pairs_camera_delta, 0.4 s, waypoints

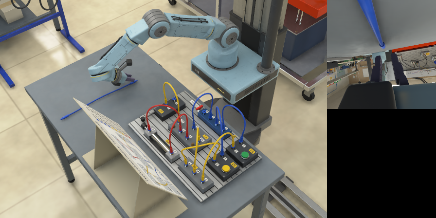R -151 -142 1974, 67 9 73, -55 -60 58, 20. Base. Camera 1398, -5 -67 -74

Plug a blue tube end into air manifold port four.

position x=+3 y=+15 z=+20 rotation rx=+0.0 ry=+0.3 rz=+0.4
